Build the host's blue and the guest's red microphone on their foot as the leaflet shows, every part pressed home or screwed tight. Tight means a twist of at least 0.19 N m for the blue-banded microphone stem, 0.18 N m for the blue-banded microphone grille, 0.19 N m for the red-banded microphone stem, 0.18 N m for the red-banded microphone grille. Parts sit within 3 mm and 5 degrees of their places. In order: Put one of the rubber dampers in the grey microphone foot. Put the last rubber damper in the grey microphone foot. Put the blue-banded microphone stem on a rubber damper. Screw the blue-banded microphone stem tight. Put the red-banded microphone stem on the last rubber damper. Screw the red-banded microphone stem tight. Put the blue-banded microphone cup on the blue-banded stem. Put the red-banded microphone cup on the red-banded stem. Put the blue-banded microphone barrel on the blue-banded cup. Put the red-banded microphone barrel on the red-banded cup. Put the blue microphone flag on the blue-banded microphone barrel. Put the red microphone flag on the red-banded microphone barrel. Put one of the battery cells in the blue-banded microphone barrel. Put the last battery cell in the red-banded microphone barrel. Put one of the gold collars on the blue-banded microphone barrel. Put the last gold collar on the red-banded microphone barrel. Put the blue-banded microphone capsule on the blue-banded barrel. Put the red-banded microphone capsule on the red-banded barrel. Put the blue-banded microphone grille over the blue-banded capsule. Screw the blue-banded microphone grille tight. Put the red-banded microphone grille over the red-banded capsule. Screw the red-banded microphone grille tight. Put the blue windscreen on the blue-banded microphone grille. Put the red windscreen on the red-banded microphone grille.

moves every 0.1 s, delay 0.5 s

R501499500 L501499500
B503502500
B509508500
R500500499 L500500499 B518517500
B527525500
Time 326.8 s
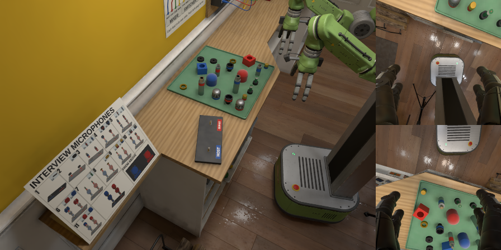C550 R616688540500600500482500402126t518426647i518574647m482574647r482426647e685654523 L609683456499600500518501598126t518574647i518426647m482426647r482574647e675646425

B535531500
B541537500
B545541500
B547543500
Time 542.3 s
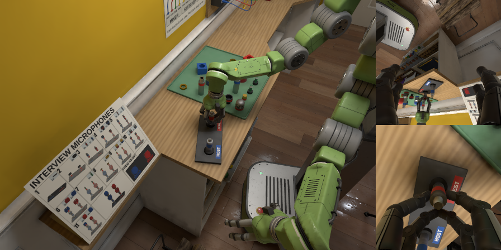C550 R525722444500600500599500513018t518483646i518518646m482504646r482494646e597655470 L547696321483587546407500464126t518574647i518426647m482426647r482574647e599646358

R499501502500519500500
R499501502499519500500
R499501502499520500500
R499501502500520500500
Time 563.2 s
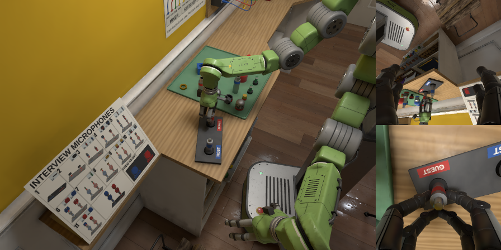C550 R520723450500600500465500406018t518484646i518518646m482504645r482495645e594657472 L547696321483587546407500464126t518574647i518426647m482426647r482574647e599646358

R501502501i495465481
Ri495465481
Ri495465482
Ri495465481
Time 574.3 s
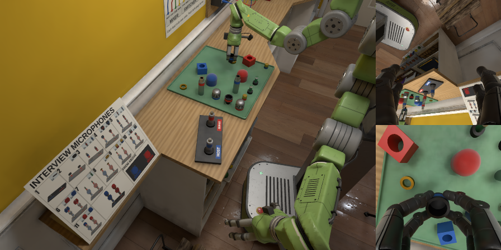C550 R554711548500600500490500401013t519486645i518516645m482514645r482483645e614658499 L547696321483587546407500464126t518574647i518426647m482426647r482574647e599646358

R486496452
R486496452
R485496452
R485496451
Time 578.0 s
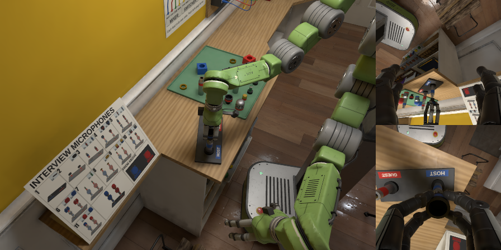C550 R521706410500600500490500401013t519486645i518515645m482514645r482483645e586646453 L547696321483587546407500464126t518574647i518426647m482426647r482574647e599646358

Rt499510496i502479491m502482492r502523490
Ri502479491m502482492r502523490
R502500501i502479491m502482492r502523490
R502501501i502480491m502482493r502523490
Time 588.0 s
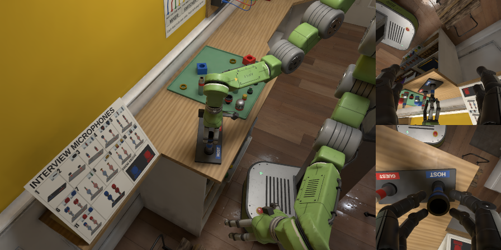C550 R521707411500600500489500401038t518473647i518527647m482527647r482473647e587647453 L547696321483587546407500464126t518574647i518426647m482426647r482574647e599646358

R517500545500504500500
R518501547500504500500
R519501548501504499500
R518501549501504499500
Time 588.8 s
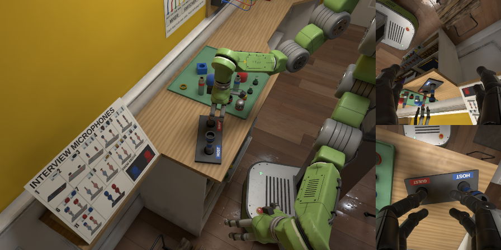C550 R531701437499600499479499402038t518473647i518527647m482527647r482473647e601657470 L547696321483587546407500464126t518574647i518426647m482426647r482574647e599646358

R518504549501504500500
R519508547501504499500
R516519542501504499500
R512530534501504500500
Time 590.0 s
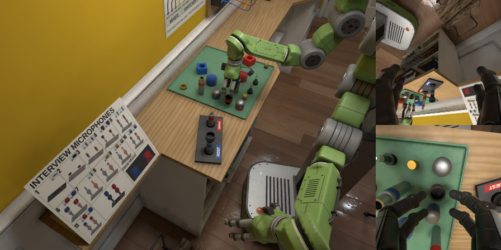C550 R548719486501600500462500408038t518473647i518527647m482527647r482473647e624666484 L547696321483587546407500464126t518574647i518426647m482426647r482574647e599646358

R501502501
hold
R501500501
hold
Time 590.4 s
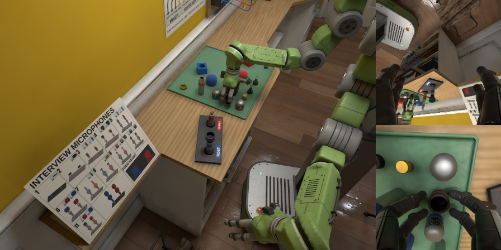C550 R548729486501600500458500409038t518473647i518527647m482527647r482473647e625667484 L547696321483587546407500464126t518574647i518426647m482426647r482574647e599646358

Rt500503500i500496500m500497500r500503500
Rt500505500i500494500m500495500r500505500
Rt500505500i500494500m500495500r500505500
Rt500505500i500494500m500495500r500505500
Rt500505500i500494500m500495500r500505500
Rt500505500i500494500m500495500r500505500
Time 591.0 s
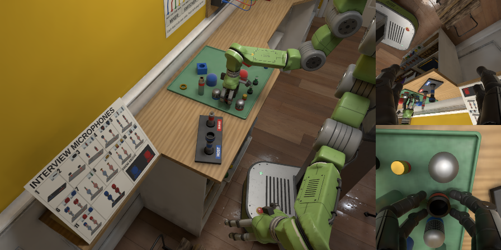C550 R548730486500600500457500410038t518473647i518527647m482527647r482473647e625667484 L547696321483587546407500464126t518574647i518426647m482426647r482574647e599646358

Rt500505500i500494500m500495500r500505500
Rt500500499i500499499m500498500r500500499
Rt500508496i500486494m500488495r500513495
Rt500517493i500474488m500476489r500525489
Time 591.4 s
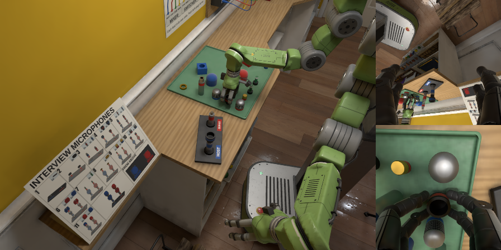C550 R548730486500600500457500410025t518479647i518520647m482522647r482479647e625667484 L547696321483587546407500464126t518574647i518426647m482426647r482574647e599646358

Rt500523489i500467482m500468483r500533483
Rt500516494i500478490m500478491r500522491
Rt499514494i500481491m500480491r500518492
hold
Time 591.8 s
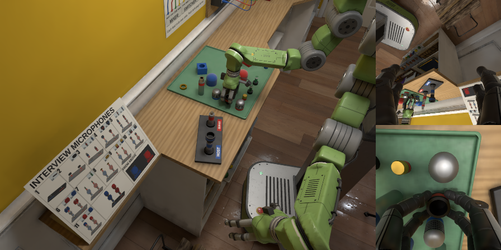C550 R548730486500600500457500410021t518481647i518518647m482519647r482481647e625667484 L547696321483587546407500464126t518574647i518426647m482426647r482574647e599646358

hold
hold
R501497501
R501493501
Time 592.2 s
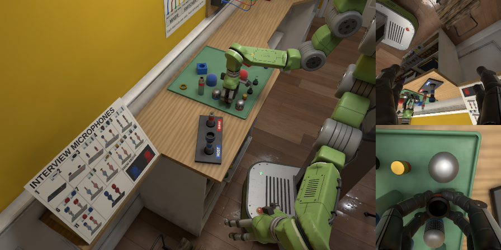C550 R548730486500600500457500410013t519484646i518513646m482516645r482485645e625667484 L547696321483587546407500464126t518574647i518426647m482426647r482574647e599646358

R501489500
R501485500
R501480501
R501476501
R501472500t499516494i500480491m500478491r500520491
R501468499t499518492i500477489m500475489r500523489
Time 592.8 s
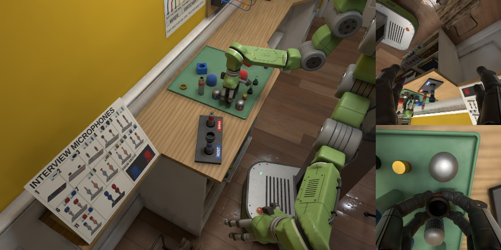C550 R548728486500600500457500410013t519484646i518513646m482516645r482485645e625667484 L547696321483587546407500464126t518574647i518426647m482426647r482574647e599646358

R498465495500499499500t499520491i500474487m500473486r500526487
R493464489500498499500t499521490i501473485m501471485r501527486
R486470478500496499500
R480480467500494499500
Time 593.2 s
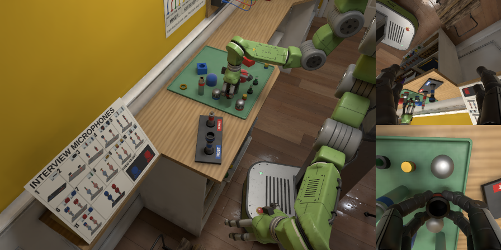C550 R548719486499600500457500410013t519484646i518513646m482516645r482485645e625666484 L547696321483587546407500464126t518574647i518426647m482426647r482574647e599646358

R477490461500494500500t499518491i501476488m501475488r501523488
R476497459499493500500t499515493i501480491m501479491r501520491
R478499462499493500500t499518492i501477489m501476488r501523489
R480499466499493501500t499520491i501474487m501473486r501525487
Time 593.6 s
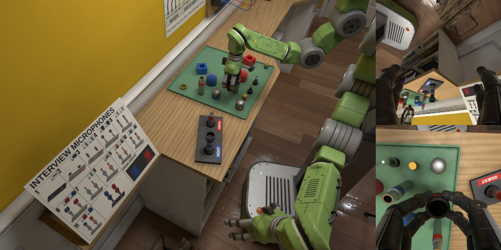C550 R546704482500600500459500409012t519484646i518513645m482515645r482486645e619662483 L547696321483587546407500464126t518574647i518426647m482426647r482574647e599646358

R482499470499493501500t499521490i501473486m501471485r501527486
R485499474499493501500i501473486m501471485r501527486
R487501478499493501500i501473486m501472486r501527486
R490504482499493500500
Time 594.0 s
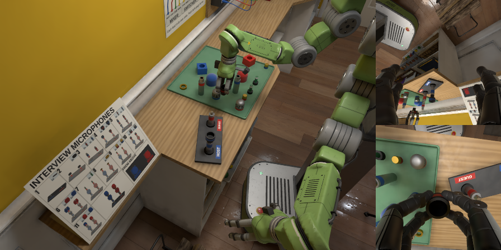C550 R535701465501600500468501405012t519484645i518513646m482515645r482486645e607659478 L546696321483587546407500464126t518574647i518426647m482426647r482574647e599646358

R494507488500493500500
R497509494500493501500i501473486m501472485r501527486
R500508498499495501500t498518492i501476489m501475488r501523489
R501505501499497501500t498514494i501482492m501480492r501518492
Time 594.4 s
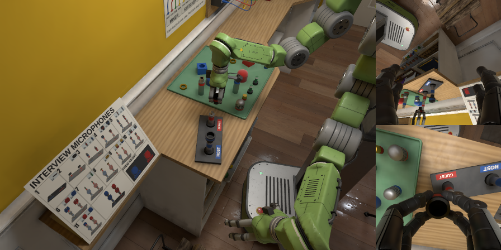C550 R528701452501600500478500402012t519485645i518513645m482515645r482486645e599657473 L547696321483587546407500464126t518574647i518426647m482426647r482574647e599646358

Ri501482492m501480492r501518492
R501500501500499500500i501482492m501480491r501518492
Ri502482492m502479491r502518492
Ri502482492m502479491r502518492
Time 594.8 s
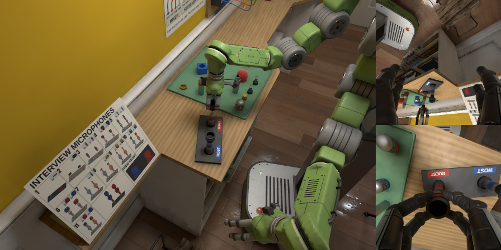C550 R525704448501600500488501401012t520485645i518513645m482515645r482486645e597656471 L547696321483587546407500464126t518574647i518426647m482426647r482574647e599646358

Ri502482492m502479491r502518492
R501500501i502482492m502479491r502518492
R501501501i502482492m502479491r502518492
R501501501i502482492m502479491r502518493
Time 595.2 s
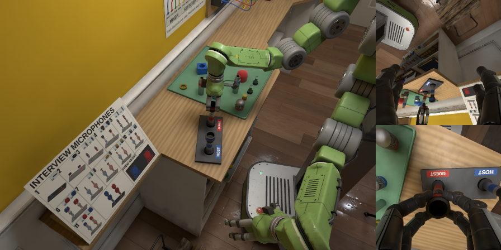C550 R525705448501600500490500400012t519484646i518513646m482516646r482486645e597656472 L547696321483587546407500464126t518574647i518426647m482426647r482574647e599646358

R501501500i502482492m502479491r502518493
R501501500i502482492m502479491r502518492
R502501501i502482492m502479491r502518492
R502501501i502482492m502479491r502518492
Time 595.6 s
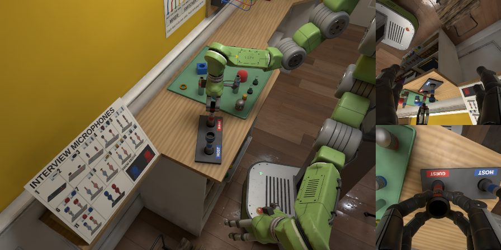C550 R525706448501600500490500400012t519484646i518513646m482516646r482486645e597657472 L547696321483587546407500464126t518574647i518426647m482426647r482574647e599646358

R502501501i502482492m502479491r502518492
R501501501i502482492m502479491r502518492
R501501501i502482492m502479491r502518492
R501501501i502482492m502479491r502518492
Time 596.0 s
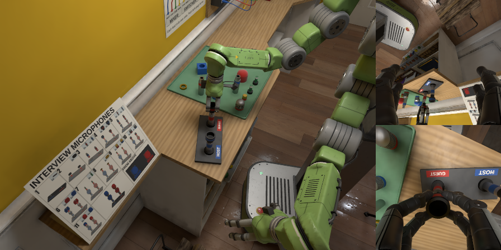C550 R525706448501600500490500400013t519484646i518513646m482516646r482486646e597657472 L547696321483587546407500464126t518574647i518426647m482426647r482574647e599646358

R501502501i502482492m502479491r502518492
R501502501i502482492m502479491r502518492
R501501501i502482492m502479491r502518492
R501501500i502482492m502479491r502518492
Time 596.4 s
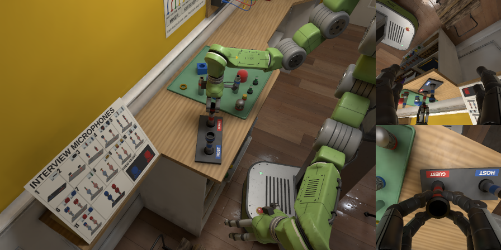C550 R525707448501600500490500400013t519484646i518513646m482516646r482486646e597657472 L547696321483587546407500464126t518574647i518426647m482426647r482574647e599646358

R501501500i502482492m502479491r502518492
R502502501i502482492m502479491r502518492
R502502501i502482492m502479491r502518492
R501502501i502482492m502479491r502518492
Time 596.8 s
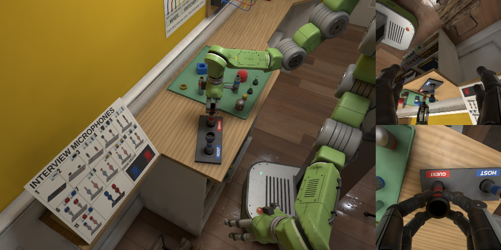C550 R525708448501600500491500400013t519484646i518513646m482516646r482486646e597657472 L547696321483587546407500464126t518574647i518426647m482426647r482574647e599646358

R501502500i502482492m502479491r502518492
R501502500i503482492m502479490r503518491
R501502501i503482493m503479491r503518492
R501502501i503482492m503479491r503518492
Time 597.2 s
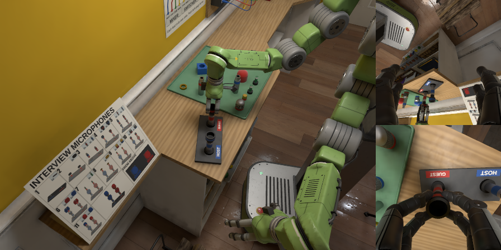C550 R525709448501600500490500400013t519484646i518513646m482516646r482486646e597657472 L547696321483587546407500464126t518574647i518426647m482426647r482574647e599646358

Rt498516493i503481491m503478490r503519491
Rt498518491i503478489m503475487r503522489
R501502501t498520490i503475487m503472485r503525487
Rt498521489i503474486m503471484r503526486
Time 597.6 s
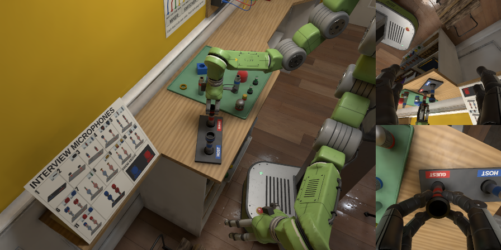C550 R525710448501600500490500400012t519484646i518513646m482516646r482486645e597657472 L547696321483587546407500464126t518574647i518426647m482426647r482574647e599646358

Ri503474487m503471485r503526486
R501499501i503474487m503471485r503526486
Ri503474487m503471485r503526486
R501499500i503474487m503471485r503526486
Ri503474487m503471485r503526486
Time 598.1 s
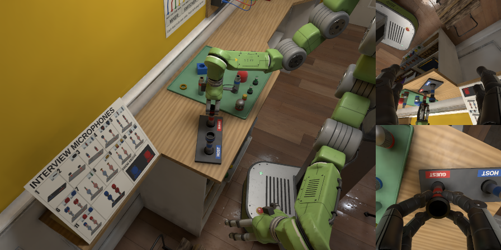C550 R525711448501600500490500400012t519485645i518513645m482515645r482486645e597657472 L547696321483587546407500464126t518574647i518426647m482426647r482574647e599646358

Ri503474487m503471485r503526486
Ri503474487m503471485r503526486
Rt498515494i503482493m503479491r503518492
R501500500i503483493m503480491r503517492
R501501500t498517492i503480491m503477489r503521490
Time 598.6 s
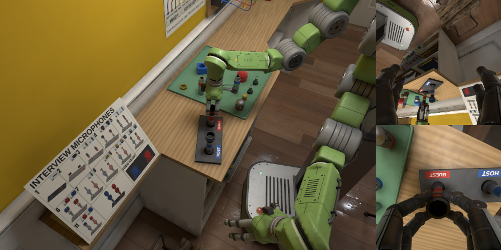C550 R525711448501600500490500400012t519485645i518512645m482515645r482486645e597658472 L547696321483587546407500464126t518574647i518426647m482426647r482574647e599646358

R501502500t498519491i503477489m503474487r503524488
R501503501t498522489i503474487m503471485r503527486
Ri503475487m503471485r503527486
Ri503475487m503471485r503527486
Ri503475487m503471485r503526486
Ri503475487m503471485r503526486
Ri503475487m503471485r503526486
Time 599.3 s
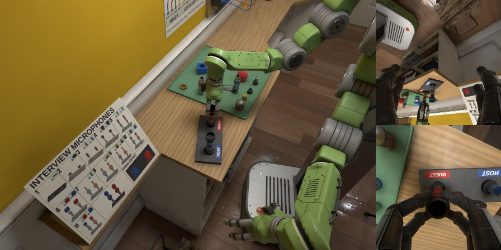C550 R525711448500600500490500400012t519484645i518512646m482515645r482486645e597657472 L547696321483587546407500464126t518574647i518426647m482426647r482574647e599646358

Ri503475487m503471485r503526486
Ri503475487m503471485r503526486
Ri503475487m503471485r503526486
R501502500i503475487m503471485r503526486
Ri503475487m503471485r503526486
R501501500i503475487m503471485r503526486
R501500500i503475487m503471485r503526486
R501499500i503475487m503471485r503526486
R501498500i503475487m503471485r503526486
Ri503475487m503471485r503526486
R501497500i503475487m503471485r503526486
Ri503475487m503471485r503526486
Ri503475487m503471485r503526486
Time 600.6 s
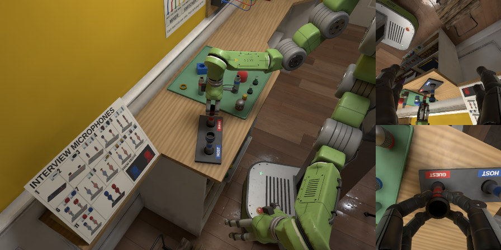C550 R525711448501600500490500400012t519484645i518512645m482515645r482486645e597658472 L547696321483587546407500464126t518574647i518426647m482426647r482574647e599646358

Ri503475487m503471485r503527486
Ri503475487m503471485r503527486
Ri503475487m503471485r503527486
Ri503475487m503471485r503527486
Ri504475487m503471485r503527486
R501499501i504475487m503471485r503527486
Ri504475488m503471485r503527486
Ri504475487m503471485r504526486
Ri504475487m503471485r504526486
Ri504475487m504471485r504526486
Ri504475487m504471485r504526486
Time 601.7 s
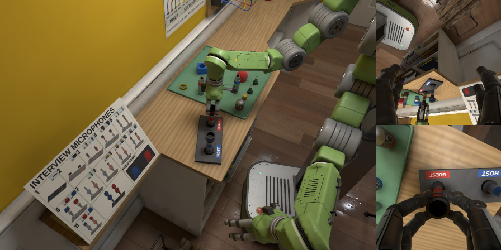C550 R525711448501600500491500400012t519484645i518512646m482515645r482486645e597658472 L547696321483587546407500464126t518574647i518426647m482426647r482574647e599646358

Ri504475487m504471485r504526486
Ri504475487m504471485r504526486
Rt499517492i503481491m503478489r503520490
Rt500506498i501493498m501492498r501507498
Rt500499500i500501500m500501500r500499500
Rt500499500i500501500m500501500r500499500
Rt499498500i500501500m500501500r500498500
Rt499498500i500502500m500502500r500498500
Rt499494500i500507500m500506500r500494500
Rt500489500i500514500m500511500r500488500
Rt500489500i500516499m500510500r500488500
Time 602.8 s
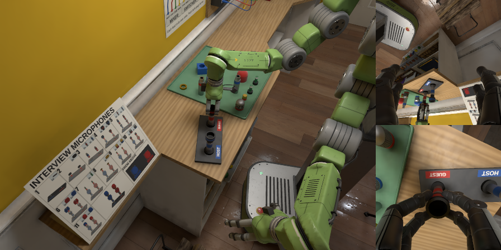C550 R525710448501600500491500400017t519482646i518515646m482518646r482484646e597658472 L547696321483587546407500464126t518574647i518426647m482426647r482574647e599646358

Rt500496500i500508500m500505500r500493500
hold
Ri500499501m500500501r500501501
hold
Ri500499500
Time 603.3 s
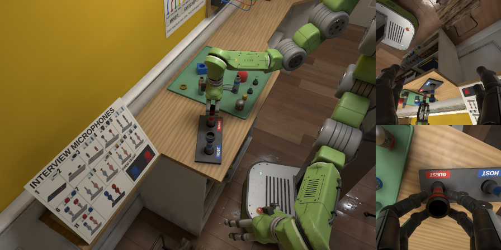C550 R525711448501600500490500400038t519472646i518526646m482527646r482474646e597658472 L547696321483587546407500464126t518574647i518426647m482426647r482574647e599646358

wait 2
R501495501
R501489501
R502484501
R503482503
R507484510
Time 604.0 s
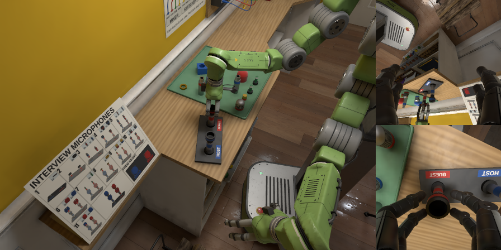C550 R525711448501600500490500400040t518472646i518528646m482528647r482472647e597658472 L547696321483587546407500464126t518574647i518426647m482426647r482574647e599646358

R511488519
R514493528
R517498534
R520500539
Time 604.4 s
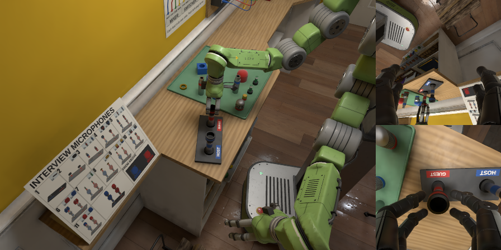C550 R525706448500600500490500400040t518472646i518528646m482528647r482472647e597657472 L547696321483587546407500464126t518574647i518426647m482426647r482574647e599646358

R522501541
R522501542
R522502542
R522502542
